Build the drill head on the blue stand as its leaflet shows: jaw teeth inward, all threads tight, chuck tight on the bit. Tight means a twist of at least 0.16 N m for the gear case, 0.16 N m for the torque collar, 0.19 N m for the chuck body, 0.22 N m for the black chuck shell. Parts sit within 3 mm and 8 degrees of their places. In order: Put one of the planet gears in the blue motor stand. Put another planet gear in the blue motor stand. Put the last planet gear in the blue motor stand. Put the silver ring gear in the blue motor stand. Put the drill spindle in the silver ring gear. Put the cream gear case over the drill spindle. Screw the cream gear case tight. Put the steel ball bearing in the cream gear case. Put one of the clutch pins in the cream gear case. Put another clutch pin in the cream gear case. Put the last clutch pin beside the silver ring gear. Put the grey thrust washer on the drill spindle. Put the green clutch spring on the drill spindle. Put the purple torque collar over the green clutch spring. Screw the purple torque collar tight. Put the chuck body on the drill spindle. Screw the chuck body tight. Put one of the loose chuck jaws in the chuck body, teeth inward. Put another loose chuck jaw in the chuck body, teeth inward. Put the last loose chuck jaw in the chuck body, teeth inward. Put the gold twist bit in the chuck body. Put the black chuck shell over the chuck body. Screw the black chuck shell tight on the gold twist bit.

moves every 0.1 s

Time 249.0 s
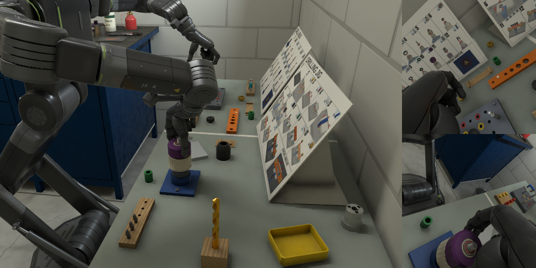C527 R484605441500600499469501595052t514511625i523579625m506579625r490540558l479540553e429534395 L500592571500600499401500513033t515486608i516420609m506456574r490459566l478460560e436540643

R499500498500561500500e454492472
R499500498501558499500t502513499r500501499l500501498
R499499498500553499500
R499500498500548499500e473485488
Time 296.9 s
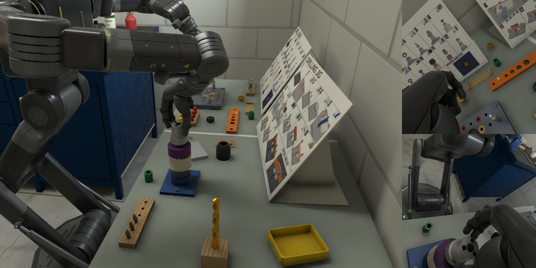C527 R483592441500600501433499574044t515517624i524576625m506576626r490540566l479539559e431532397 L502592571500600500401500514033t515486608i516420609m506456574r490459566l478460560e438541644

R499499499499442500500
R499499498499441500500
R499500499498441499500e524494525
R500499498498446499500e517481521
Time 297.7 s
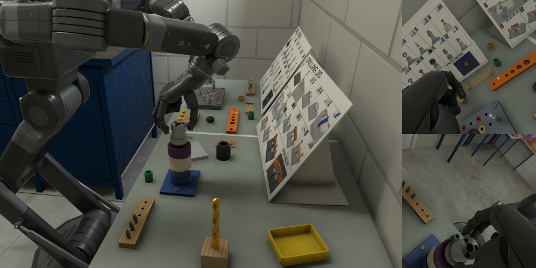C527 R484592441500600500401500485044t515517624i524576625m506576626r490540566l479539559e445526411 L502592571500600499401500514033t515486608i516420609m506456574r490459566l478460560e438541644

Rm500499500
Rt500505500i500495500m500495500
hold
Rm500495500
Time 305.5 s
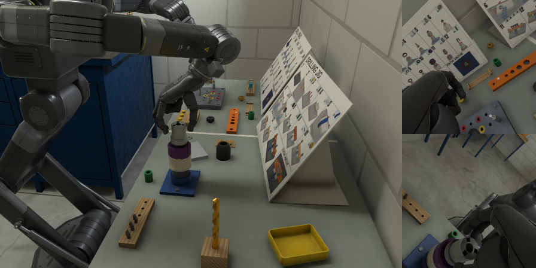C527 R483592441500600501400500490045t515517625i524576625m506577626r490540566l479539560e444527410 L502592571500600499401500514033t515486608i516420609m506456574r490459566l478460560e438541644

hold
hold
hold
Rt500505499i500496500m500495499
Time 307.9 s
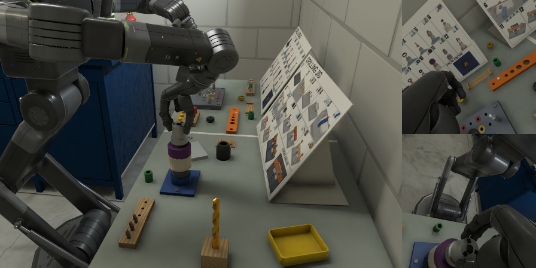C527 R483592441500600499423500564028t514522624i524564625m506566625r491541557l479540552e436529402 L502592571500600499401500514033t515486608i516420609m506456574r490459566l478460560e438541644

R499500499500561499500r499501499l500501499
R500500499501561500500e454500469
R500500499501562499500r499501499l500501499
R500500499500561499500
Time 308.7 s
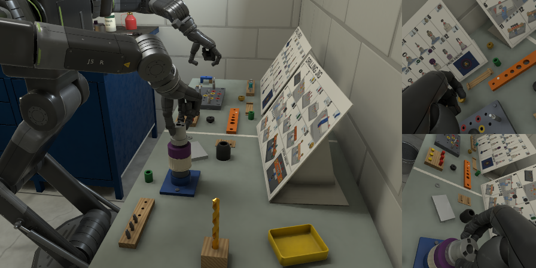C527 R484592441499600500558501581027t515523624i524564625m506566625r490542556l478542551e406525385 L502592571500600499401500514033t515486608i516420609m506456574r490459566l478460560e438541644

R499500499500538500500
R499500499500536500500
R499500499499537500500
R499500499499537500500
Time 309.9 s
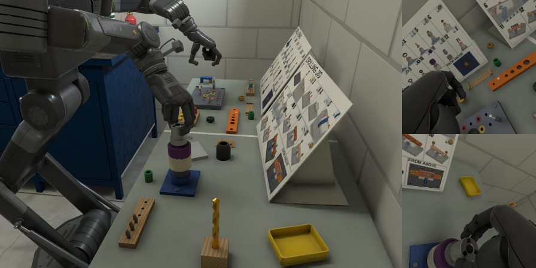C527 R484592441501600501564500423027t515523624i524564625m506566625r490542556l478542551e427522395 L502592571500600500401500514033t515486608i516420609m506456574r490459566l478460560e438541644

R498500499499561501500
R498500499499547501500e529499526
R499500500499525501500
R498499499500508500500
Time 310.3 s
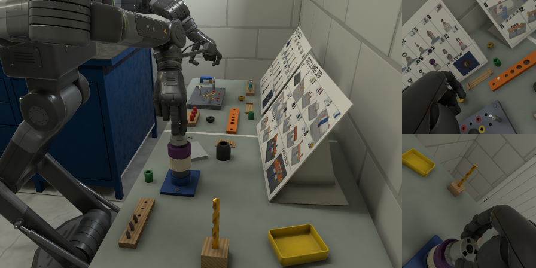C527 R484593441500600500508500400027t515523624i524564625m506566625r490542556l478542551e439522405 L502592571500600499401500514033t515486608i516420609m506456574r490459566l478460560e438541644

R498500499
hold
hold
R499500500500498500500t501510498i499494498m500495498r500501500
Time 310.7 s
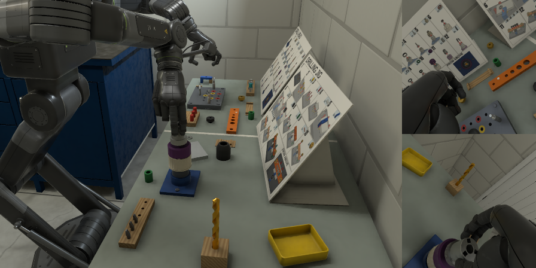C527 R484593440500600500507500400027t515523624i524564625m506565625r490542556l478542551e439522405 L502592571500600499401500514033t515486608i516420609m506456574r490459566l478460560e438541644

R499500500500496500500t500503500i500498500m500498500
R499500499500490500500t500499500i500501500m500501500r500499500
R499500499500481500500t500499500i500501500m500502500r500499500
R499500499500465500500t499498500i500502500m500502500e481494484
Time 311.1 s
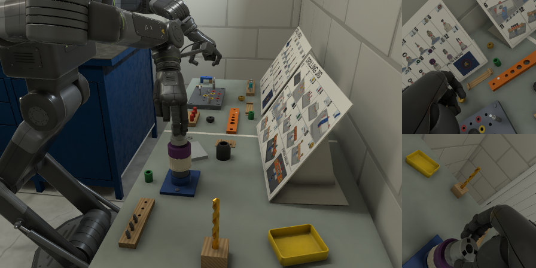C527 R484593440500600500519500402031t516520624i524566626m506567625r490541556l478542551e437522404 L502592571500600499401500514033t515486608i516420609m506456574r490459566l478460560e438541644

R499499500500452500500t499498500i500502500m500503500
R499498500500444500500t499495500i500508500m500508500r500500502l500499501
R499499500500442500500i500510500m500508500r500501504l500499503e452503466
R499498500501442499500t500498500r500499505l501498506
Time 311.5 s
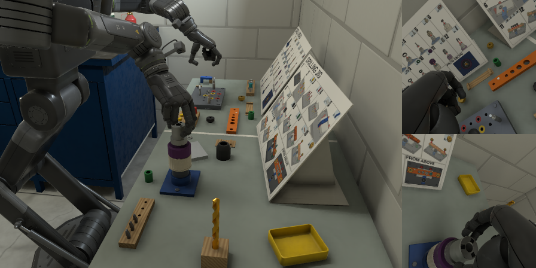C527 R484593441499600500577501436042t515516624i524573626m506574625r490541558l478541552e424521393 L502592571500600499401500514033t515486608i516420609m506456574r490459566l478460560e438541644

R499498500501442499500t500501500i499503500r500499503e447504473
R500498500501445499500r500497504l500500502
R500499500501450499500l500500502
R500498500501455499500r500500502
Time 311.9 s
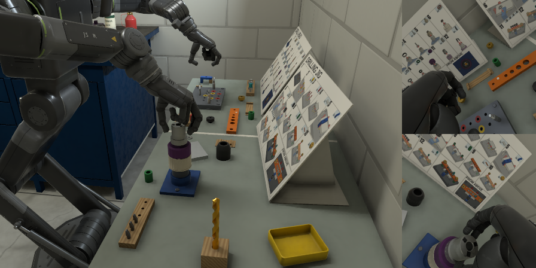C527 R484593441499600499600501502044t515517624i523576626m506576625r490539563l478540556e407523385 L502592571500600499401500514033t515486608i516420609m506456574r490459566l478460560e438541644

R500499500501459499500r500500502
R501498500501462499500r500501501l500500502
R501498500501464499500r500501502
R500499499500464500500
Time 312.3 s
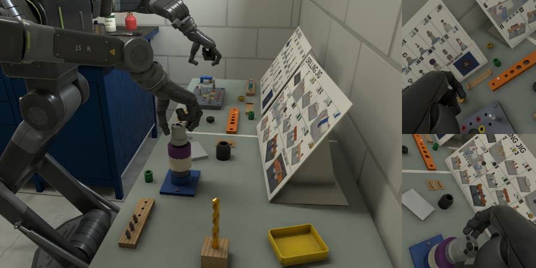C527 R484593441499600500585501552044t515517624i523576626m506576625r490540565l478540559e403524384 L502592571500600499401500514033t515486608i516420609m506456574r490459566l478460560e438541644

R499499500500464500500l501499501
R500499500500462500500
R499499501501458499500
R499499501501454499500e527507509
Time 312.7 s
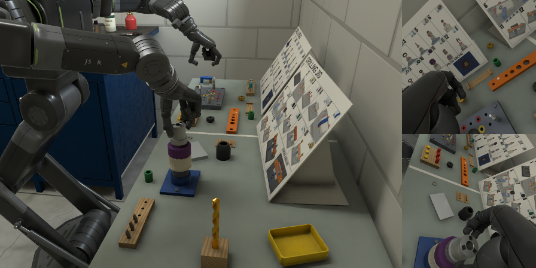C527 R484593441500600499550501587044t515517624i523576626m506576625r490540566l479539560e407526385 L502592571500600500401500514033t515486608i516420609m506456574r490459566l478460560e438541644

R499499501500449500500
R500499500500445500500
R499500500500442500500e547504524
R499500500500442500500
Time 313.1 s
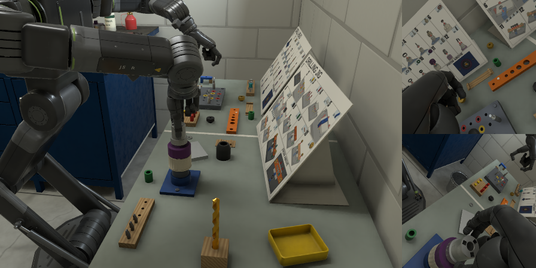C527 R484593441500600500482500598044t515517624i523576626m506576625r490540566l479539560e422529391 L502592571500600500401500514033t515486608i516420609m506456574r490459566l478460560e438541644

R499499500499442500500e543498530
R499499500499442500500
R499499499499442500500e535497531
R498500499499441500500
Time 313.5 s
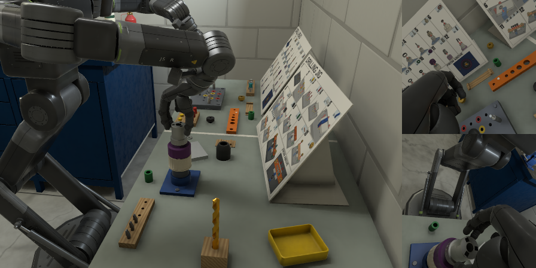C527 R483593441500600501419500558044t515517624i523576626m506576625r490540566l479539560e437529402 L502592571500600500401500514033t515486608i516420609m506456574r490459566l478460560e438541644

R499499498499441500500e525493527
R499499498498441500500
R500499498498457499500
R499499499499477500500
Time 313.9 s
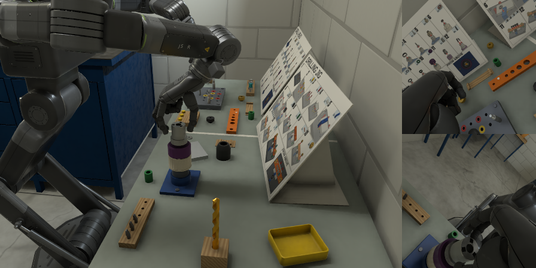C527 R483593441500600501401500490044t515517624i523576626m506576625r490540566l479539560e444527411 L502592571500600499401500514033t515486608i516420609m506456574r490459566l478460560e438541644

hold
hold
R500500499499500499500
hold
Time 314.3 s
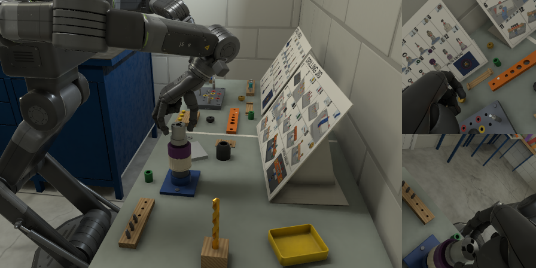C527 R484593441499600500401500484044t515517624i523576626m506576625r490540566l479539560e445527411 L502592571500600499401500514033t515486608i516420609m506456574r490459566l478460560e438541644

R499499500
Rt500504500i500495500m500496500
Rt500505500i500494500m500495500
Rt500505500i500494500m500495500
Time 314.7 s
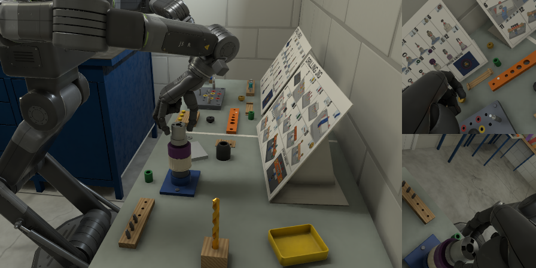C527 R484593441500600500401500484037t515520624i523572626m506573625r490540566l479539560e445526411 L502592571500600499401500514033t515486608i516420609m506456574r490459566l478460560e438541644

Rt500504500i500494500m500495500
Rt500504500i500494500m500495500
Rt500499500i500494500m500495500
Ri500498500m500498500
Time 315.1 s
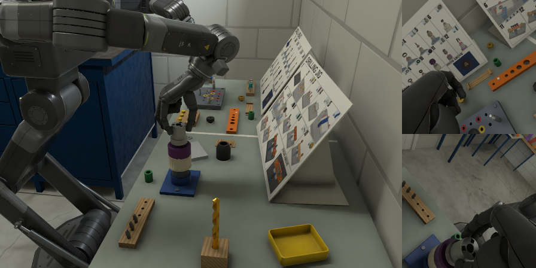C527 R484593441500600500401500484030t515521625i524566626m506567626r490540566l479539560e445526411 L502592571500600499401500514033t515486608i516420609m506456574r490459566l478460560e438541644

Rt500506499i500497499m500499499l500500499
Rt501514497i500496498m500497498r500500497l500500498
Rt501518496i499493498m500495498l501500497
R499499500500502500500t501515497m500494498r500500497
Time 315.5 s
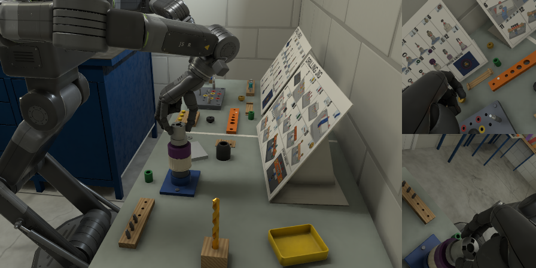C527 R484593441500600500401500485028t515524624i524566626m506567625r490540563l479539557e445527411 L502592571500600499401500514033t515486608i516420609m506456574r490459566l478460560e438541644

R498499500500507500500i499492498r500500497l501501497
R498499500500514500500m500493498r500500497
R498499500501524500500r500500497l500500498e494500493
R499499500500535500500r500500497l500500498
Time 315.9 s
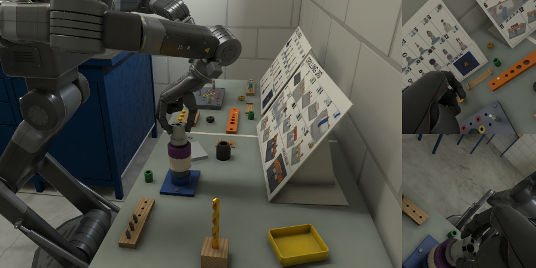C527 R483593441500600500400500507027t515524624i524565625m506567625r490540560l479539555e444527410 L502592571500600499401500514033t515486608i516420609m506456574r490459566l478460560e438541644

R499499500500547500500
R499499500500555500500r500501498l500501498e477503476
R499500500501561499500
R499499500500561499500
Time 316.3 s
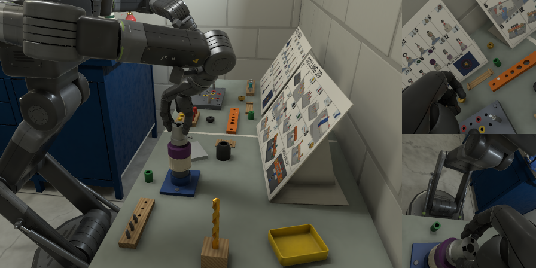C527 R484593441500600500430500572027t514524624i524565625m506567625r490541558l479540553e436528402 L502592571500600499401500514033t515486608i516420609m506456574r490459566l478460560e438541644

R499500500500562500500t503515497r499501498l500501499e458502467
R500499500501561500500
R500499500501561499500e451496471
R500499500500559499500r500502499l500501499
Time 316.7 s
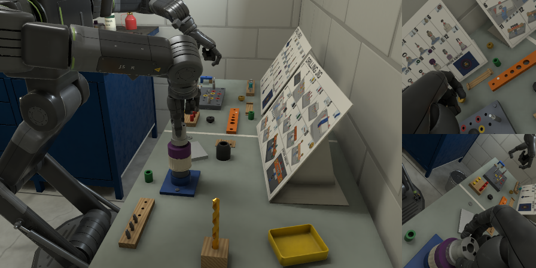C527 R484593441500600500504500600027t515524624i524565625m506567625r490541556l478541552e419528390 L502592571500600499401500514033t515486608i516420609m506456574r490459566l478460560e438541644

R500500499500555499500
R500500499500550499500e468489489
R500500499500545499500
R500500499500540500500
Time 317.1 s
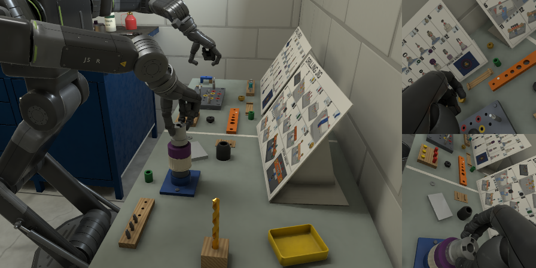C527 R484593441500600500564500577027t515524624i524566625m506567625r490543556l478542551e406524385 L502592571500600499401500514033t515486608i516420609m506456574r490459566l478460560e438541644

R500500500500537500500
R499500500500536500500e491504497
R499500499500537500500e494512497
R500500499500539500500
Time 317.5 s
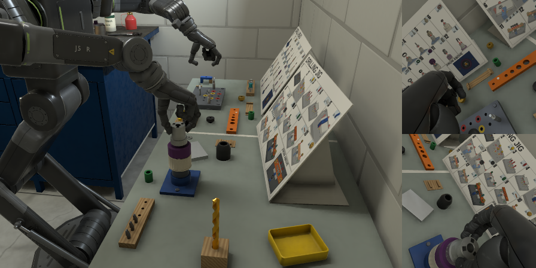C527 R484593441500600500592500539027t515524624i524566625m506567625r490543556l478542551e402525384 L502592571500600499401500514033t515486608i516420609m506456574r490459566l478460560e438541644

R501500498500541500500
R501500499500546500500
R500500498500551500500
R500500498499556500500
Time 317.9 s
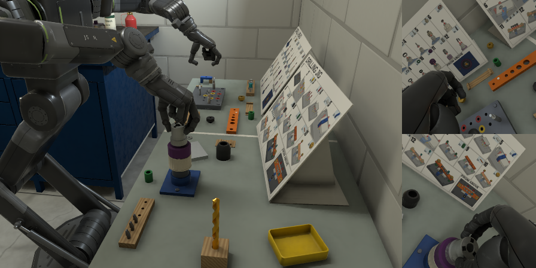C527 R484593441500600501598500479027t516524624i524566625m506567625r490543556l478542551e408526385 L502592571500600499401500514033t515486608i516420609m506456574r490459566l478460560e438541644

R500500498500559500500
R500500498500562500500
R500500498500562500500e553499533
R499500498499562501500
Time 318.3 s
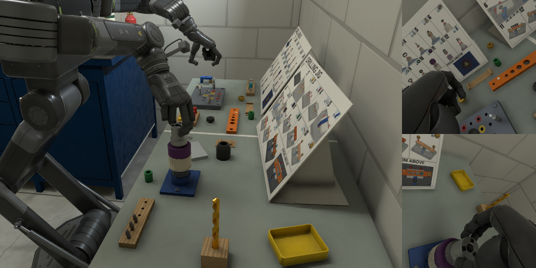C527 R484593441501600501553500415027t516524625i524565625m506567625r490543556l478542551e427526395 L502592571500600500401500514033t515486608i516420609m506456574r490459566l478460560e438541644

R498500499499560501500e543491535
R498500499499544501500e528487527
hold
R498500499500506500500
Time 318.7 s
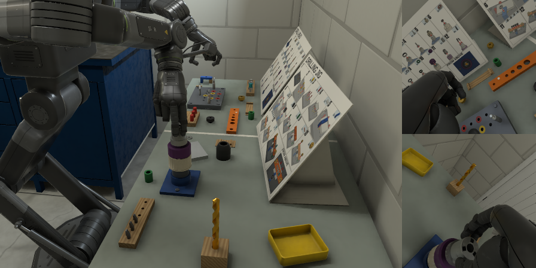C527 R484593441500600500507500400027t516524624i524565625m506567625r490543556l478542551e439523405 L502592571500600499401500514033t515486608i516420609m506456574r490459566l478460560e438540644

hold
R498500499500500500500
R499500499
Rt502509498i499495499m500496499
R499500499500498500500t500501500i500499500m500499500
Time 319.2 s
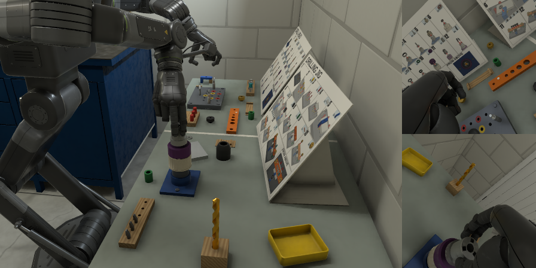C527 R484593441500600500507500400027t516524625i524566625m506567625r490543556l478542551e439523405 L502592571500600499401500514033t515486608i516420609m506456574r490459566l478460560e438541644

R499500499500495500500t500499500i500501500m500501500
R499500499500488500500t500499500i500502500m500502500
R499500499500476500500t500499500i500502500m500503500
R499499499500459500500t499498500i500503500m500503500
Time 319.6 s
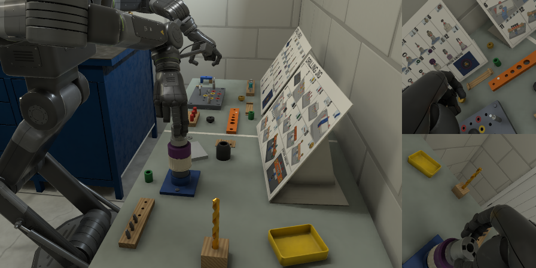C527 R484593441500600500522500402032t516522625i524568626m506569625r490543556l478542551e437523403 L502592571500600499401500514033t515486608i516420609m506456574r490459566l478460560e438541644

R499499500501446500500t499493500i500509500m500507500r500498502l500499502e463493471
R499498500501439500500r500499504
R499498500501438499500t499497500i499505500r500497505l501498506
R499498500500438499500r500499506l501499503e445505470
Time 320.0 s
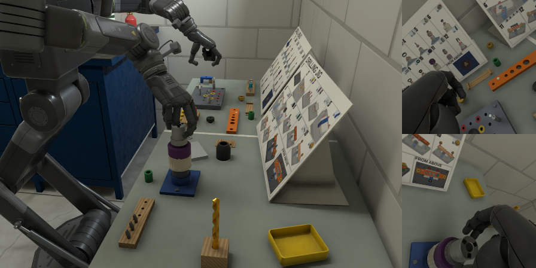C527 R484593441499600500582501443045t515516625i524576626m506576625r490541559l478541554e421522392 L502592571500600499401500514033t515486608i516420609m506456574r490459566l478460560e438541644

R499499500500440499500t500502500l501497504
R500498501500446499500r500500504l501499503e460501484
R500498501501453499500r500500502
R501498501501457499500r500500502
